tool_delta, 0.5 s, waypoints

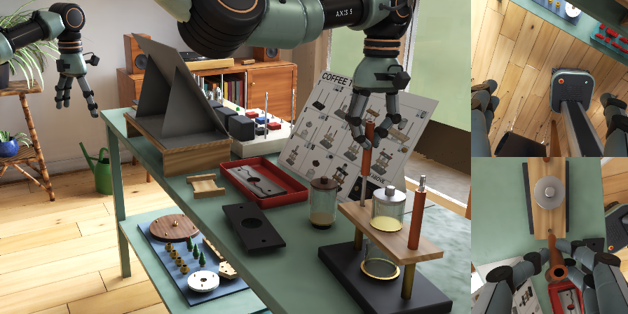R 243 277 815, -3 100 -6, -96 -4 -28, 0, tips 0 -7 145, 12 15 146, -12 5 145. L -426 332 1253, 0 100 0, 77 0 -64, 126, tips 0 75 145, 12 -74 147, -12 -74 147. Base. Camera 525, 0 36 93, 100 0 0

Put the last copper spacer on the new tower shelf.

R497499544500500500500t500509496i500485494m500502501 L500500500500500500500 B500500500
